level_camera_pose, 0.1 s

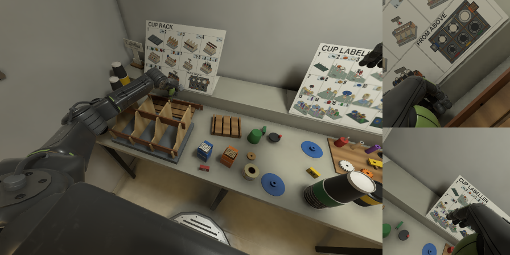R 382 169 267, 0 100 0, 34 0 94, 96, tips 15 -12 123, 21 106 124, 4 106 125, -13 107 122, -28 104 102. L -98 528 626, -6 99 11, -39 8 -92, 30, tips 15 -24 124, 21 -69 126, 4 -68 125, -13 -68 122, -27 -69 109. Base. Head 20 52. Camera 602, 0 79 61, 100 0 0
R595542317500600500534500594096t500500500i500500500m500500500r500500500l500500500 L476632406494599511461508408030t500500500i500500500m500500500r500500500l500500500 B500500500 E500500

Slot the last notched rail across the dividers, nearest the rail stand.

L476632408494599513459510409023t500496500i500504500m500503500r500503500l500502500 E499500
